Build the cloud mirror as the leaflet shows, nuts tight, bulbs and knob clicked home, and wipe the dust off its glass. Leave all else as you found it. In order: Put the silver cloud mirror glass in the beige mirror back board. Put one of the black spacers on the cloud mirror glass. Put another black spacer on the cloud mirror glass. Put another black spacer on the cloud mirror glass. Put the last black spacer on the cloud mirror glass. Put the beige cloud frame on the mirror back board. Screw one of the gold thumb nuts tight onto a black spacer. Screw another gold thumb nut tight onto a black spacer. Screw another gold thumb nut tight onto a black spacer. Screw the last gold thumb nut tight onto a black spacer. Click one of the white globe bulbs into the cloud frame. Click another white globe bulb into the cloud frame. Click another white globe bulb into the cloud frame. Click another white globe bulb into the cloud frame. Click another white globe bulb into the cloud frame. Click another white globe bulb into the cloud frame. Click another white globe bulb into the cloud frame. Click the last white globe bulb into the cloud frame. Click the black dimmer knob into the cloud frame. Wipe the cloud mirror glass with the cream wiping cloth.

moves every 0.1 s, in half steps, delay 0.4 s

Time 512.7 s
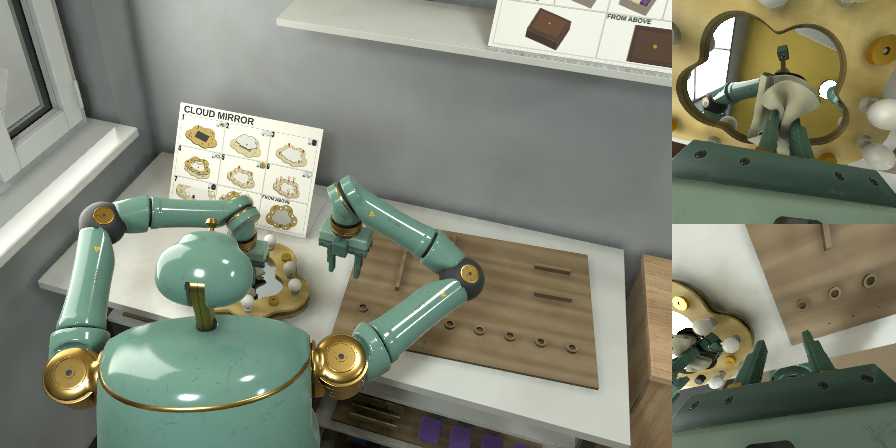C540 R511760511500600500593500464050e570734481 L451785525501600500598499481014e385716499

L475504518
L471504514
L469504510
L468504506
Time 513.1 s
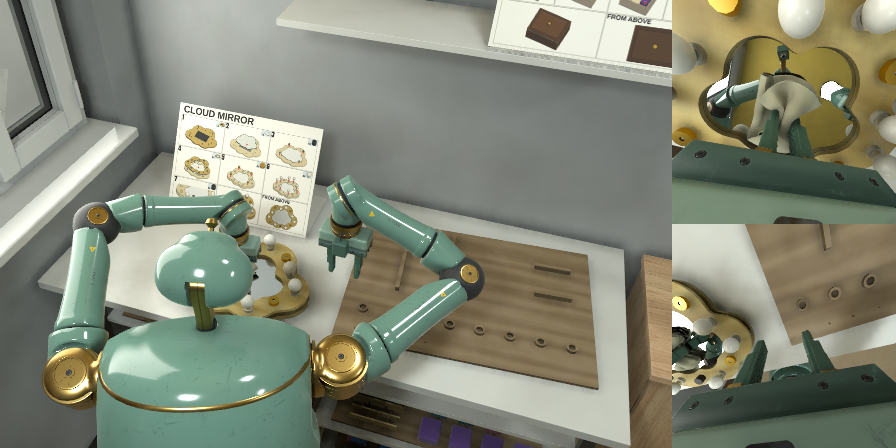C540 R511760511500600500593500464050e570734481 L446785530501600500598499481014e382716499

L472504506
L478504504
L484504503
hold
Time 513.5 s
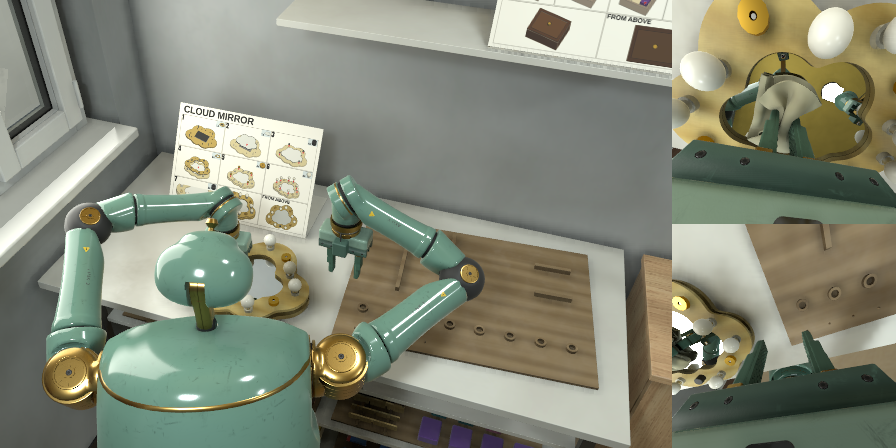C540 R511760511500600500593500465050e570734481 L440785533501600500598499481014e378717499

hold
L498504498
hold
hold
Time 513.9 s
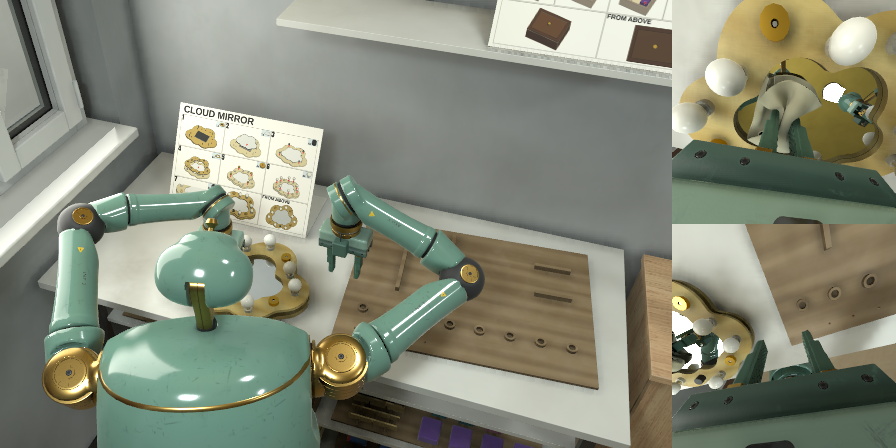C540 R511760511500600500593500464050e570734481 L436785534501600500598499481014e374717498

hold
L510490495
L520472495
L520448495
L514432493
L506426496
L498428500
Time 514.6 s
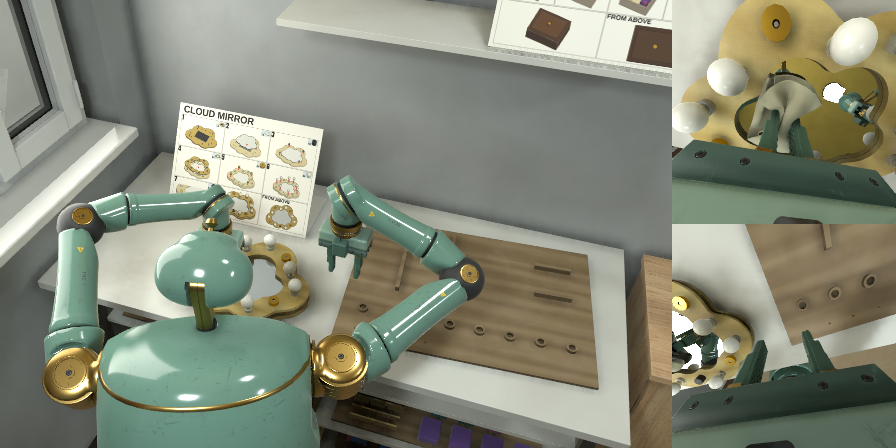C540 R511761511500600500593500465050e570734481 L437784534500600500598500481014e375716498

L480442505
L463460511
L443480516
L431492519
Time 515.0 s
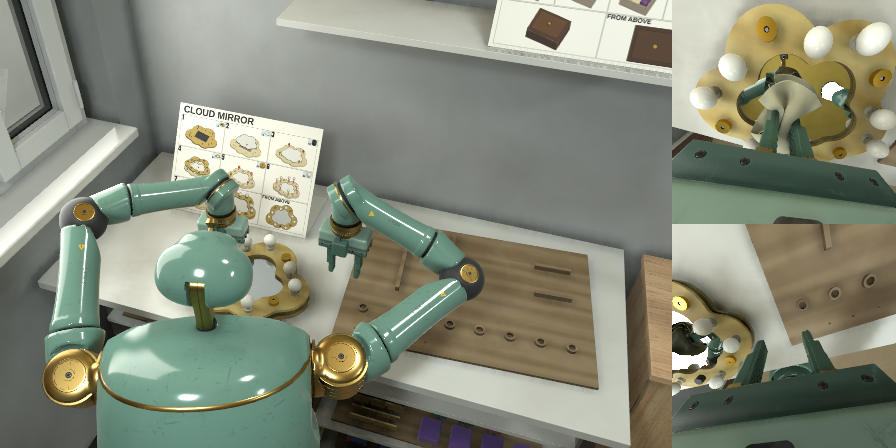C540 R511760511500600500593500465050e570734481 L440771533500600500598500481014e378710495

L425498519
L425500519
L427500521
L427500521
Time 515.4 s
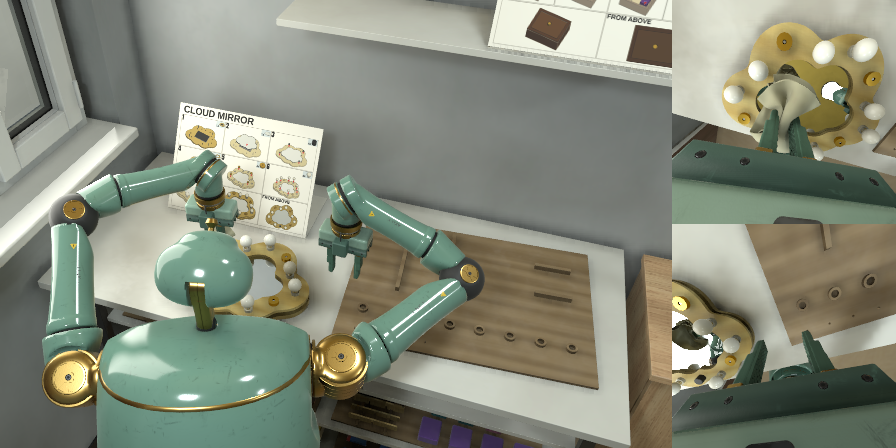C540 R511761511500600500593500465050e570734481 L432762535501600500598499481014e374706492

L425500521
L425500521
L431498521
L439498518
